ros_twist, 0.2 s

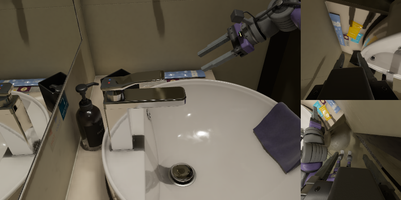R 484 -85 1111, 0 0 -100, 0 -100 0, 80. L 634 131 926, 68 35 -64, -69 58 -43, 41. Camera 274 719 1319, 56 -55 -62, -73 -69 -4

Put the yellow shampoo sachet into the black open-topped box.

right_twist: {linear: {x: 0.000, y: 0.000, z: 0.000}, angular: {x: 0.00, y: 0.00, z: 0.00}}
right_gripper: {position: 0.080}
left_twist: {linear: {x: 0.038, y: -0.096, z: -0.204}, angular: {x: 1.18, y: 0.18, z: -0.64}}
left_gripper: {position: 0.041}
